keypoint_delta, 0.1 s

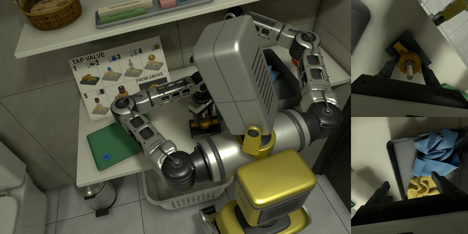R 152 771 970, 0 100 0, 95 0 31, 110. L 1 864 712, 0 100 -1, -73 0 -68, 66. Base. Camera 931, -10 76 64, 99 14 0

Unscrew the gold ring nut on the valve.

R500500500 L500500499480500538520499466 B500500500
